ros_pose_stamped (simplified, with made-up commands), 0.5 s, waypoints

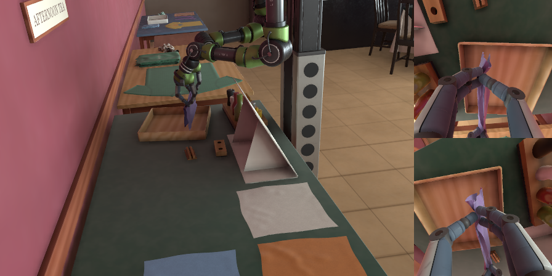R 354 -163 161, -1 0 -100, -97 25 1, 0, tips 0 -18 144, 12 -4 144, -12 -2 145. L 399 10 161, -2 1 -100, 97 -25 -2, 0, tips 0 1 143, 12 -9 147, -12 -9 146. Base. Camera 450 1635 743, -7 -90 -42, -99 11 -7
right_pose: {position: {x: 0.3540, y: -0.1634, z: 0.1612}, orientation: {x: 0.612, y: -0.791, z: -0.005, w: 0.004}}
right_gripper: {position: 0.0000}
right_thumb: {thumb_x: 0.0000, thumb_y: -0.0177, thumb_z: 0.1438}
right_index: {index_x: 0.0115, index_y: -0.0038, index_z: 0.1445}
right_middle: {middle_x: -0.0115, middle_y: -0.0017, middle_z: 0.1448}
left_pose: {position: {x: 0.3994, y: 0.0099, z: 0.1607}, orientation: {x: -0.792, y: -0.611, z: 0.005, w: 0.008}}
left_gripper: {position: 0.0000}
left_thumb: {thumb_x: 0.0000, thumb_y: 0.0014, thumb_z: 0.1430}
left_index: {index_x: 0.0115, index_y: -0.0088, index_z: 0.1465}
left_middle: {middle_x: -0.0115, middle_y: -0.0087, middle_z: 0.1459}
base: {forward: 0.0000, left: 0.0000, turn_left: 0.000}

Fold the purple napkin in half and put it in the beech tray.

right_pose: {position: {x: 0.3636, y: -0.1671, z: 0.1214}, orientation: {x: 0.608, y: -0.794, z: -0.006, w: 0.004}}
right_gripper: {position: 0.0004}
right_thumb: {thumb_x: 0.0000, thumb_y: -0.0066, thumb_z: 0.1400}
right_index: {index_x: 0.0115, index_y: -0.0112, index_z: 0.1404}
right_middle: {middle_x: -0.0115, middle_y: -0.0097, middle_z: 0.1408}
left_pose: {position: {x: 0.4109, y: 0.0058, z: 0.1218}, orientation: {x: -0.794, y: -0.607, z: 0.005, w: 0.008}}
left_gripper: {position: 0.0006}
left_thumb: {thumb_x: 0.0000, thumb_y: -0.0090, thumb_z: 0.1376}
left_index: {index_x: 0.0115, index_y: 0.0026, index_z: 0.1415}
left_middle: {middle_x: -0.0115, middle_y: 0.0016, middle_z: 0.1418}
base: {forward: -0.0001, left: 0.0000, turn_left: 0.000}
